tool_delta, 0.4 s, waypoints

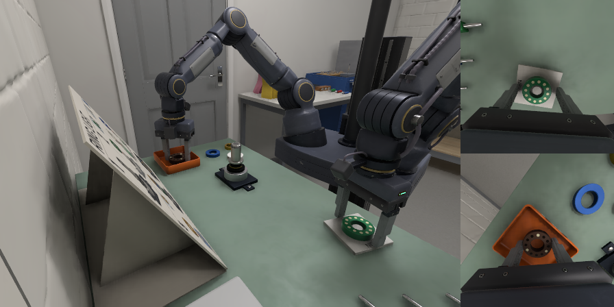R -170 322 693, -1 100 1, 99 1 -17, 57. L 251 320 370, 0 100 0, -39 0 92, 79. Base. Camera 1223, 0 41 91, 100 0 0

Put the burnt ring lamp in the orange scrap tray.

R500500502500500500495 L500500500 B500500500
